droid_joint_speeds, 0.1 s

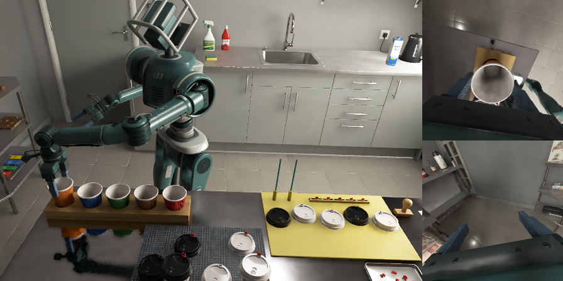R joints -48 33 20 133 13 -22 26, 363 -370 85, 93 0 -38, 0 -100 0, 110. L joints 86 19 -93 60 -91 84 3, 586 128 118, 0 0 -100, -62 -78 0, 82. Torso joints 501. Base. Camera 742 1199 898, -53 -67 -52, -79 61 3

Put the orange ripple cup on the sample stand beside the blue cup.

[0.00, 0.00, 0.00, 0.00, 0.00, 0.00, 0.00, 0.00, -0.10, -0.04, -0.03, -0.07, -0.04, -0.10, -0.03, 0.27, 0.000, 0.000, 0.000, 0.00]
